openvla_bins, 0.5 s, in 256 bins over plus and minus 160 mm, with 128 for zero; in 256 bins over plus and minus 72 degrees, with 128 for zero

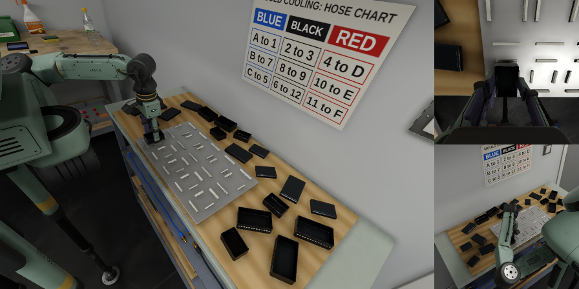R -242 -44 758, -7 76 65, 62 55 -57, 42. Base. Camera 1392, 7 -75 -65

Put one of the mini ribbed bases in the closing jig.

128 134 133 128 128 128 125 128 128 128
